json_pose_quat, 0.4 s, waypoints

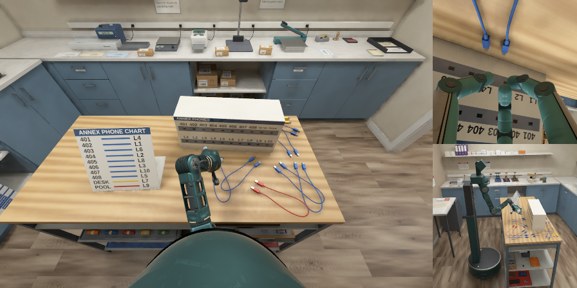R 571 35 94, 73 5 -68, 9 98 18, 12, tips 0 -27 153, 11 6 153, 2 -1 138. Base. Head 0 50. Camera 107 0 731, 64 0 -77, 0 -100 0
{"arm": {"position": [0.571, 0.035, 0.094], "rotation": [0.397, 0.078, 0.912, 0.063], "gripper": 0.012, "thumb": [0.000, -0.027, 0.153], "index": [0.011, 0.006, 0.153], "middle": [0.002, -0.001, 0.138]}, "base": [0.000, 0.000, 0.000], "head": [0.000, 0.872]}

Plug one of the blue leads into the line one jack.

{"arm": {"position": [0.576, 0.034, 0.080], "rotation": [0.397, 0.074, 0.913, 0.065], "gripper": 0.024, "thumb": [0.000, -0.028, 0.153], "middle": [0.019, -0.011, 0.115]}, "head": [0.008, 0.872]}
